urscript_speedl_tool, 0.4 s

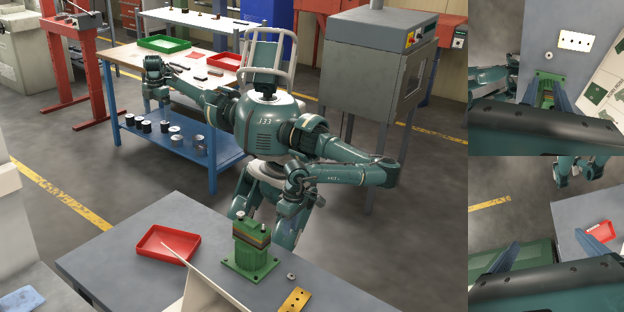R -300 702 1554, 0 100 0, 76 0 -65, 110. L 180 871 1058, -1 100 0, -64 -1 -77, 29. Base. Camera 1867, 0 50 87, 100 0 0

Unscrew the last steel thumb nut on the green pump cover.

speedl(in_tool([0.000, 0.000, 0.000, 0.00, 0.00, 0.00]), a=5) # right
rq_move(0) # right
speedl(in_tool([-0.090, 0.020, -0.074, 0.00, 0.01, 1.12]), a=5) # left
rq_move(157) # left
set_base([0.000, 0.000, 0.000])
